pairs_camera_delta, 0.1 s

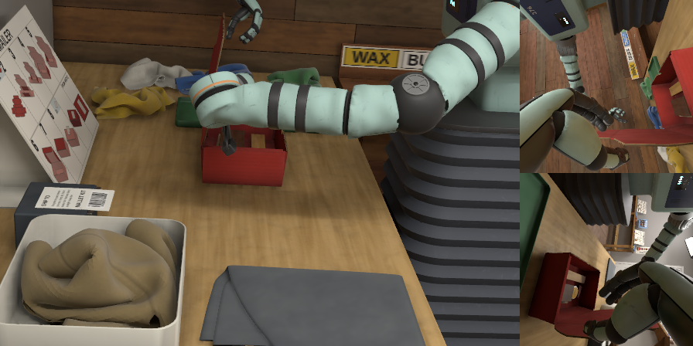R -50 -306 1790, -46 87 -18, 73 26 -63, 34, tips 13 16 104, 18 63 105, 3 62 105. L -64 -135 1397, -46 7 89, -74 51 -43, 34, tips 13 -16 105, 18 -63 105, 3 -62 105. Base. Camera 645, 7 -91 -40

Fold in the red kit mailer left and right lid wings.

R: position x=-7 y=+2 z=-5 rotation rx=-2.7 ry=-8.0 rz=+2.8 thumb thumb_x=+0 thumb_y=+1 thumb_z=+0 index index_x=+0 index_y=+0 index_z=+0 | L: position x=+0 y=-1 z=+1 rotation rx=-4.0 ry=+0.8 rz=+7.5 grip=-1 thumb thumb_x=+0 thumb_y=+0 thumb_z=+0 index index_x=+0 index_y=+0 index_z=+0 middle middle_x=+0 middle_y=+0 middle_z=+0 | base forward=+0 left=+0 turn_left=+0.0
